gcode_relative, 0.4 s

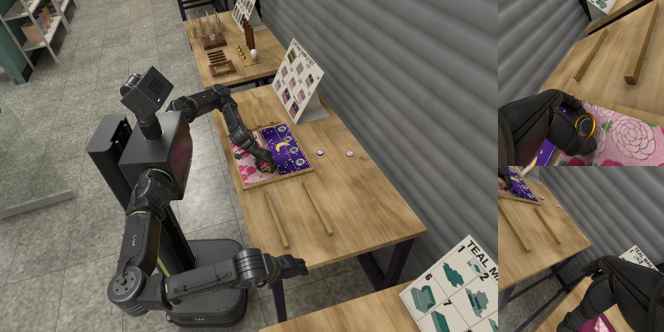R 470 -421 198, 0 0 -100, 82 57 0, 81, tips 13 -10 103, 18 89 104, 3 89 105, -11 90 102, -24 88 86. L 400 168 20, 2 0 -100, -97 24 -2, 42, tips 13 -12 104, 20 -66 106, 5 -66 105, -8 -34 52, -18 -33 48. Base. Camera 499 -860 1065, -12 71 -70, 99 4 -13

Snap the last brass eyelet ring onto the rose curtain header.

T2 G91 G1 X0.4 Y0.4 Z-0.5 A0.0 B0.0 C0.0 S39.3
T2 M100 (thumb) 0.0 2.5 0.3
T2 M100 (middle) 0.0 -1.1 -0.4
